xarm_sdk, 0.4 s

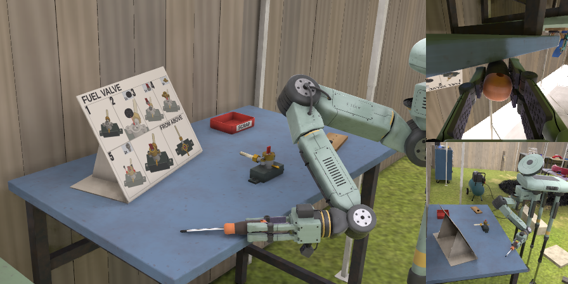R 344 517 20, 63 77 -7, -78 63 0, 32. Base. Camera -384 1311 631, 70 -63 -35, -66 -75 3
arm.set_servo_cartesian([344.2, 516.9, 19.5, -179.3, 86.0, -128.3])
arm.set_gripper_position(226)
base.move(0.0, 0.0, 0.0)

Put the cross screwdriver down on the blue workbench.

arm.set_servo_cartesian([344.0, 516.9, 17.2, -178.2, 86.5, -127.3])
arm.set_gripper_position(0)
base.move(-0.1, 0.0, 0.0)
